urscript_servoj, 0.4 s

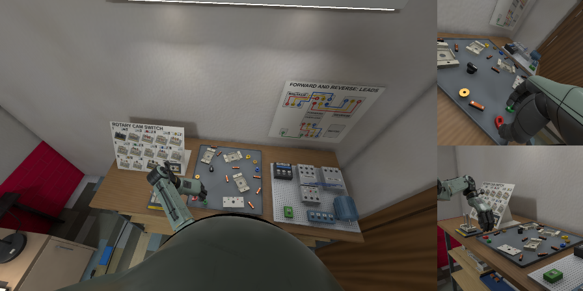R joints -47 11 82 -33 -112 116, 443 219 56, 0 0 -100, 22 -97 0, 46, tips 20 24 149, 27 88 150, 5 89 150, -16 89 145. Torso joints 844. Base. Camera 103 16 953, 60 13 -79, 21 -98 0
servoj([-0.8124, 0.1999, 1.4306, -0.5725, -1.9612, 2.0232])
rq_move(154)
set_thumb([0.020, 0.024, 0.149])
set_index([0.027, 0.088, 0.150])
set_middle([0.005, 0.089, 0.150])
set_ring([-0.016, 0.089, 0.145])
set_torso([0.844])
set_base([0.000, 0.000, 0.0000])

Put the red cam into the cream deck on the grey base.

servoj([-0.7990, 0.2303, 1.3605, -0.5369, -1.9728, 2.1268])
rq_move(155)
set_thumb([0.020, 0.025, 0.149])
set_index([0.027, 0.087, 0.150])
set_base([0.000, 0.000, -0.0001])
